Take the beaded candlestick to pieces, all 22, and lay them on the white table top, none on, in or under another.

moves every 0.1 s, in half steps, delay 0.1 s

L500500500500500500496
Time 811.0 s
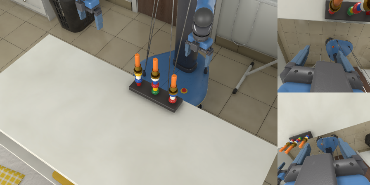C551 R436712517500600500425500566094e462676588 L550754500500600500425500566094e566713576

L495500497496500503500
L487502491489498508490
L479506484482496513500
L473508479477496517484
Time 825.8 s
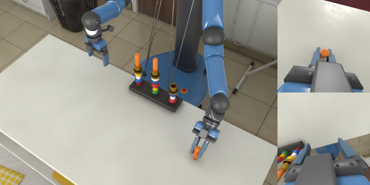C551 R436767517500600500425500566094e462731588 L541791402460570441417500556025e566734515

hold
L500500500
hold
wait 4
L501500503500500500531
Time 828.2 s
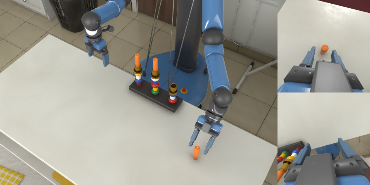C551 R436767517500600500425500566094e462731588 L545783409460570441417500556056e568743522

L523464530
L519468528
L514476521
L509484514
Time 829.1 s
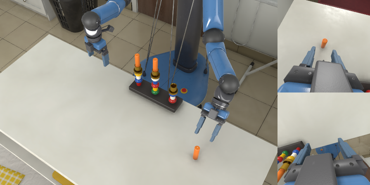C551 R436767517500600500425500566094e462731588 L549776415460570441417500556056e570748528

L495490522
L491484538
L490478553
L487474568
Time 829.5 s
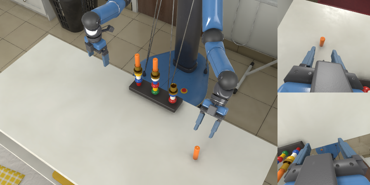C551 R436767517500600500425500566094e462731588 L548773421460570441417500556056e569753534

L482472577
L478472581
L475472582500500500500
L478470581
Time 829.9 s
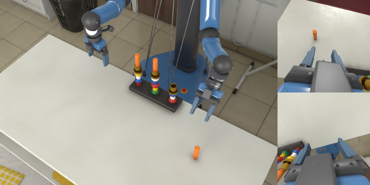C551 R436767517500600500425500566094e462731588 L544767438460570441417500556056e568760547

L480470580
L480470580
L481470578
L480470580
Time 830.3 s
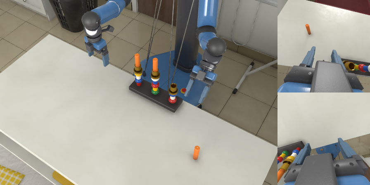C551 R436767517500600500425500566094e462731588 L540760456461570441417500556056e567764558

L476472580
L469472576
L462472573
L455474569
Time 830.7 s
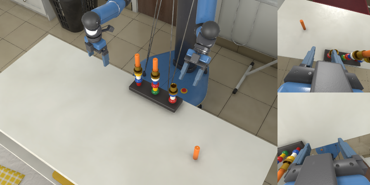C551 R436767517500600500425500566094e462731588 L534754473461570441417500556056e565767568

L449476566
L441482564
L433486562
L433488555
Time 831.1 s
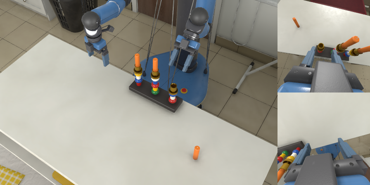C551 R436767517500600500425500566094e462731588 L522749488461570441417500556056e563768574

L435490542
L442494512
L450500483
L461504466
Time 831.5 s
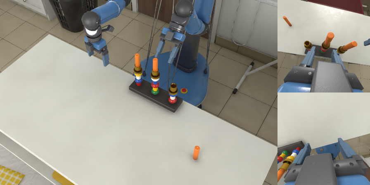C551 R436767517500600500425500566094e462731588 L508748494461570441417500556056e559767572

L470506462
L477506470
L485502481
L494500490
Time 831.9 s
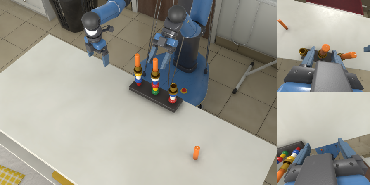C551 R436767517500600500425500566094e462731588 L502749487460571441417500556056e556766567

hold
hold
hold
L499498502500500500496
hold
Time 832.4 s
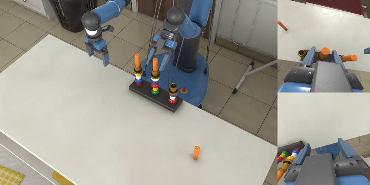C551 R436767517500600500425500566094e462731588 L501749486460570441417500556056e556765567

hold
hold
L500500500500500500496
hold
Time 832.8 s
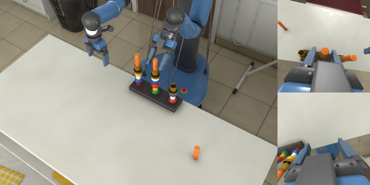C551 R436767517500600500425500566094e462731588 L501749486460570441417500556048e555765567

L502500501500500500496
hold
L500500500500500500496
hold
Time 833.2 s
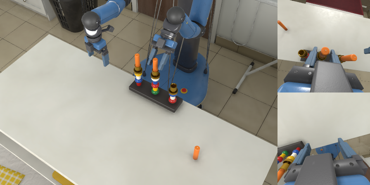C551 R436767517500600500425500566094e462731588 L502749486460570441417500556040e556766567

L500498500500500500496
hold
L500500500500500500496
hold
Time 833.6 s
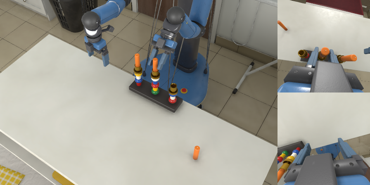C551 R436767517500600500425500566094e462731588 L501749486460570441417500556032e555765567

L502500501500500500496
hold
L500498500500500500496
hold
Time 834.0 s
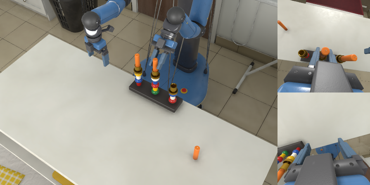C551 R436767517500600500425500566094e462731588 L502749486460570441417500556024e556765567

L499500502500500500496
hold
L500500500500500500496
hold
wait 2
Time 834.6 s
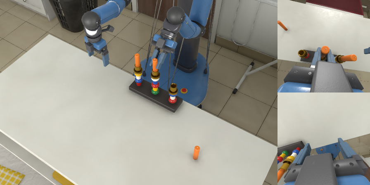C551 R436767517500600500425500566094e462731588 L501749486460570441417500556021e555765567

L502490501
L501480503
L499472502
L500468500
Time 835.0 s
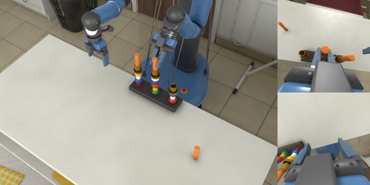C551 R436767517500600500425500566094e462731588 L501746486460570441417500556021e554765564

L501466498
L503468495
L510480481
L520492463
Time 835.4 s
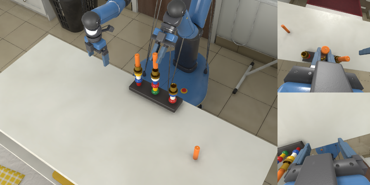C551 R436767517500600500425500566094e462731588 L502739484460570441417500556021e551762558

L528504447
L534514436
L536520431
L535520430
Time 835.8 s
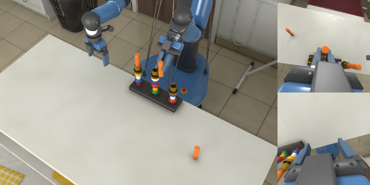C551 R436767517500600500425500566094e462731588 L509742470460571441417500556021e554761553

L531520428
L528522429
L530526430
L531530433
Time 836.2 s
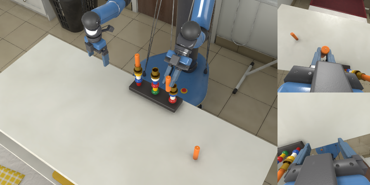C551 R436767517500600500425500566094e462731588 L516748454460571442417500556021e557759546

L529534432
L525538432
L521542430
L518548431
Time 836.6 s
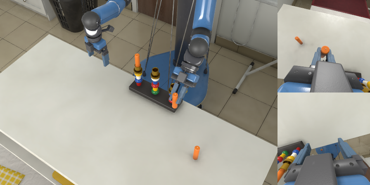C551 R436767517500600500425500566094e462731588 L522756439460571442417500556021e559756540

L515550433
L514552435
L514556435
L515556438
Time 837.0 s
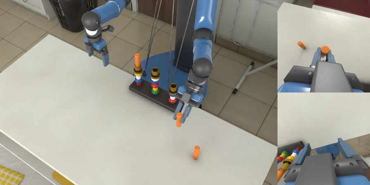C551 R436767517500600500425500566094e462731588 L525769423460571442417500556021e560751533

L514552444
L511550454
L507546470
L506542485
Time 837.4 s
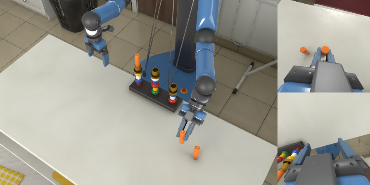C551 R436767517500600500425500566094e462731588 L527780413460571441417500556021e561746526

L503540495
L502538501
L501532503
L501522503
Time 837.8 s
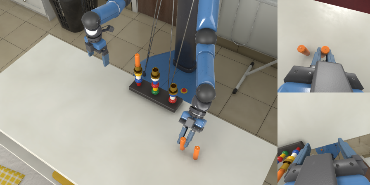C551 R436767517500600500425500566094e462731588 L528789412460570441417500556021e561746526

L499510502
L499502502
hold
hold
hold
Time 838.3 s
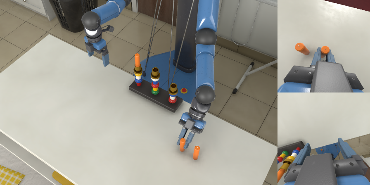C551 R436767517500600500425500566094e462731588 L528790413460570441417500556021e561746526

hold
L500500500
L500502500
L500502500
hold
L500500500
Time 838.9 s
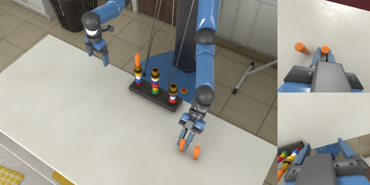C551 R436767517500600500425500566094e462731588 L528791412460570441417500556021e561746526

hold
L497500501
hold
L501502503
hold
L500498500
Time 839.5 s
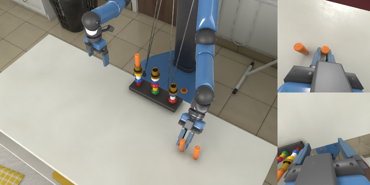C551 R436767517500600500425500566094e462731588 L528791413460570441417500556021e561746527

L500498500
hold
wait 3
L500500500500500500535
L502500501
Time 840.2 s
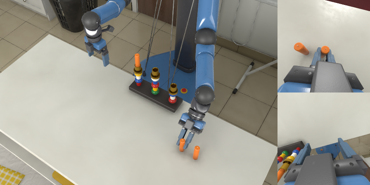C551 R436767517500600500425500566094e462731588 L528791412460571441417500556021e561746526

hold
hold
hold
hold
hold
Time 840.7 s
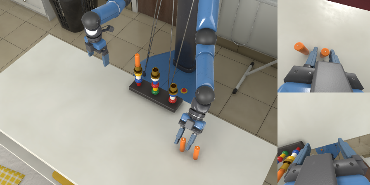C551 R436767517500600500425500566094e462731588 L528791413460571441417500556055e561746526

hold
hold
hold
hold
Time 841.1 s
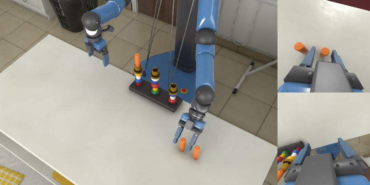C551 R436767517500600500425500566094e462731588 L528791413460571441417500556056e561746526

L503494504
L505488507
L511478517
L517468527
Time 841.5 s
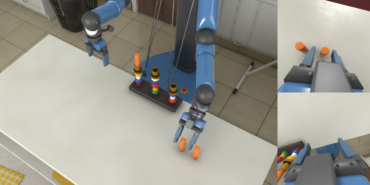C551 R436767517500600500425500566094e462731588 L529789414460570441417500556056e562748529

L522466532
L523464533
L521466529
L516470525
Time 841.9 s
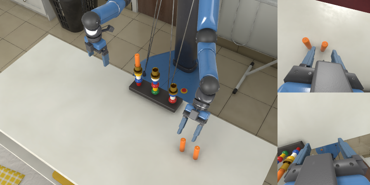C551 R436767517500600500425500566094e462731588 L534781421461570441417500556056e564753535

L512478515
L507486508
L503494504
hold
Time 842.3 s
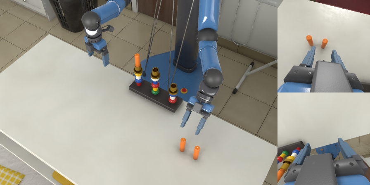C551 R436767517500600500425500566094e462731588 L536777424460570441417500556056e565754536

hold
L501496507
L499490520
L495484536
L493478548
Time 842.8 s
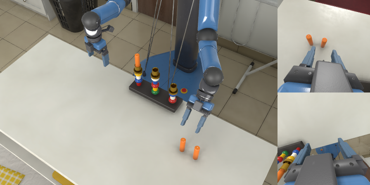C551 R436767517500600500425500566094e462731588 L536776427460571441417500556056e565756539

L494470563
L495464570
L495464570
L496466572
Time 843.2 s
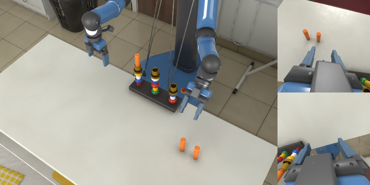C551 R436767517500600500425500566094e462731588 L535769441461570441417500556056e565761549

L494466576
L491464581
L488466582
L485470580
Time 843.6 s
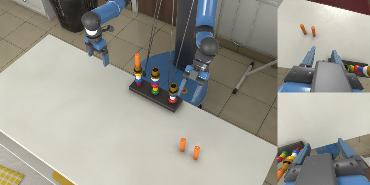C551 R436767517500600500425500566094e462731588 L533761458461570441417500556056e565765560

L479476579
L472480575
L460484572
L448488568
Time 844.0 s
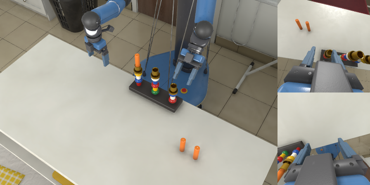C551 R436767517500600500425500566094e462731588 L527756477461570441417500556056e564767570

L444494563
L442498558
L441502552
L440504541
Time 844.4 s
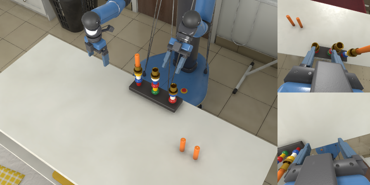C551 R436767517500600500425500566094e462731588 L515755489461570441417500556056e564768577

L446506517
L455508492
L466510471
L474510464
